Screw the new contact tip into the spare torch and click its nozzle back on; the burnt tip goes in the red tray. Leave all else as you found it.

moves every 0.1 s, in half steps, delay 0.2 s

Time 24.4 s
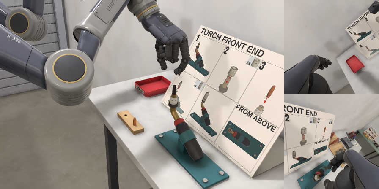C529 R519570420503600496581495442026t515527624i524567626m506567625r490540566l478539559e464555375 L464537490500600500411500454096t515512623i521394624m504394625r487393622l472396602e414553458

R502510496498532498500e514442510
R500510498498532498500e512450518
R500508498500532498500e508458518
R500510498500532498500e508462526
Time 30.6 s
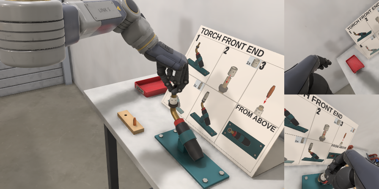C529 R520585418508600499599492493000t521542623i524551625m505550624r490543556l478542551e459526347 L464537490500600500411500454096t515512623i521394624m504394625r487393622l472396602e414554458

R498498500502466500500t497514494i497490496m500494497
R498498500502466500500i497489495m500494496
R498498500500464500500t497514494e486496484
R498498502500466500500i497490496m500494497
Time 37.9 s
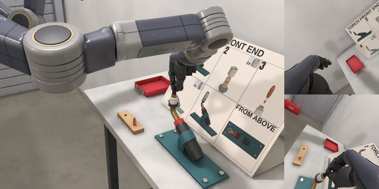C529 R523585419498600509478491597000t515548622i523553625m505548622r490543556l478542551e463539358 L464538491500600500411500454096t515512623i521394624m504394625r487393622l472396602e413553458

Rt500479502i500512500m501518503r500498506l500499506
Rt500478503i501512501m501517504l501498507
Rt502478503i500510501m501511502r500500503
R494498498r500500502
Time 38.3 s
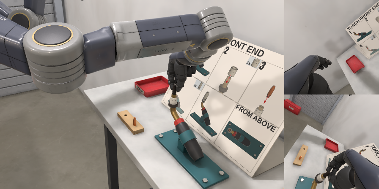C529 R523585419498600509478491597007t513539622i524561625m506561624r490540561l478540556e463539358 L464537491500600500411500454096t515512623i521394624m504394625r487393622l472396602e413553458

Rt500497500r500500502l500500501
Rt500501500r500500502
Rr500500502
hold
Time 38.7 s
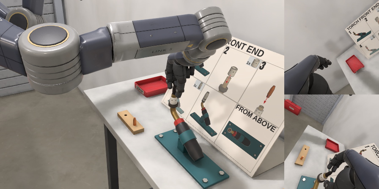C529 R522584418498600509478491597028t515524624i524568625m506567625r490540564l479539559e463539357 L464537490500600500411500454096t515512623i521394624m504394625r487393622l472396602e413553458

Rt500501500
hold
hold
Rt500496501i500505501m499496498
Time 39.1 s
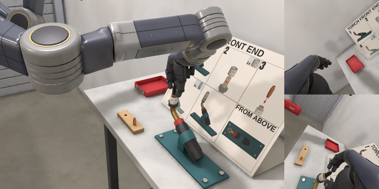C529 R522584418498600509478491597027t515526624i524568625m506567625r490540566l478539559e463539357 L464537490500600500411500454096t515512623i521394624m504394625r487393622l472396602e413553458

Rt499485502i497518502m499484486
Rt499472501i496530501m499479470
Rt500467498i493531497m500482459
Rt501475497i494520496m501492465
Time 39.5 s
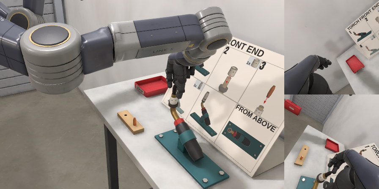C529 R522585418498600509478491597035t515517626i523579627m506556617r490540566l478539559e463539358 L464537490500600500411500454096t515512623i521394624m504394625r487393622l472396602e413553458

Rm501497483
Rm500499494
Rm500500497
R496498502500502500500t499504501i499496501
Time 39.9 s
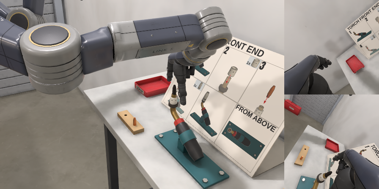C529 R522584418498600509478491597071t515488623i516605624m506543577r490540566l478539559e463539357 L464537490500600500411500454096t515512623i521394624m504394625r487393622l472396602e413553458

R496498502500508500500t499512501i499489501
R496496500500516500500t500516501i500489501
R494496500500524500500t500513500i500487500e486496470
R494496500500532498500t500512500i500488500
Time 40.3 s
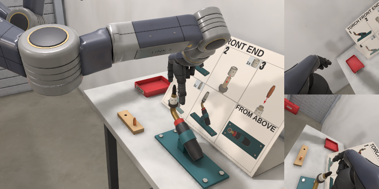C529 R522585418498600509482491598060t515496624i515597625m506543575r490540566l478539559e463540357 L464537490500600500411500454096t515512623i521394624m504394625r487393622l472396602e413553458

R494496500500536498500t500514500i500487500
R494498500500536500500t500515500i500487500
R496500500500534500500t500512500i500488500
R496500502500534500500t500509500i500488500
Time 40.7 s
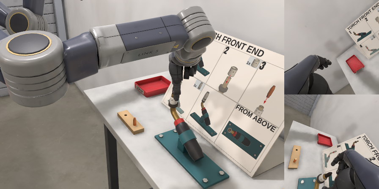C529 R522584418500600509503491600039t515510624i515584625m506543575r490540566l478539559e458540348 L464537490500600500411500454096t515512623i521394624m504394625r487393622l472396602e414553458

R494500500500536500500t500508500i500488500
R494498500500536500500t500508500i500495500e482486474
R496496500500536498500t500503500i500495500
R496496500500536498500t500503500i500498500
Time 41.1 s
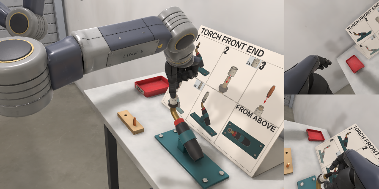C529 R522585418502600508532492594016t515524624i515567626m506543574r490540566l478539559e454540342 L464537490500600500411500454096t515512623i521394624m504394625r487393622l472396602e414553458

R494498500500534500500t501505499i501492499m500500499
R496500500500534500500t500502500i500499500m500501500
R496500502500536500500e498462494
R496498502500536500500
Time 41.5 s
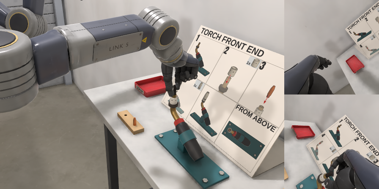C529 R521584417505600507556492582008t515530624i516562625m506543574r490540566l478539559e451535337 L464537490500600500411500454096t515512623i521394624m504394625r487393622l472396602e414553458

R494498500500536500500
R494498500500536500500
R496498502500536500500
R496498504500536500500
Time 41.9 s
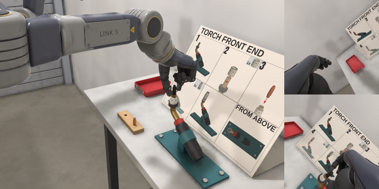C529 R521585417506600505576492564010t515529624i516564626m506544574r490540566l478539559e450527336 L464537490500600500411500454096t515512623i521394624m504394625r487393622l472396602e414554458

R496498502500536500500e512478516
R496498502500536500500
R496498502500536500500
R494498502500536500500
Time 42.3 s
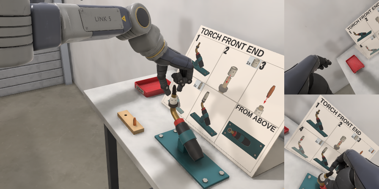C529 R521585417508600503591492541010t515529624i516564626m506544574r490540566l478539559e452522338 L464537490500600500411500454096t515512623i521394624m504394625r487393622l472396602e414553458

R494498502500536500500
R496498502500536500500e520494528
R496498502500536498500
R498498502500534498500
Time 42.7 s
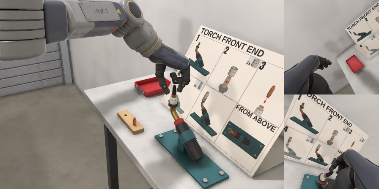C529 R521585418508600502598492515010t515529624i516564626m506544574r490540566l478539559e455521342 L464537490500600500411500454096t515512623i521394624m504394625r487393622l472396602e413553458

R496498502500528500500
R496498502498520500500
R496498502498510500500
hold
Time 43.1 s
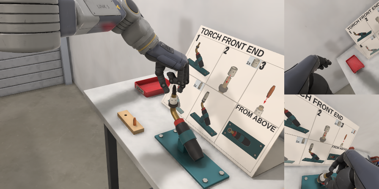C529 R521584418509600500599491492010t515529624i516564626m506544574r490540566l478539559e459520348 L464537490500600500411500454096t515512623i521394624m504394625r487393622l472396602e413553458

hold
R500500498t500505500i500495500
R502502498
Rt500505500i500494500
Rt500505500i501496500
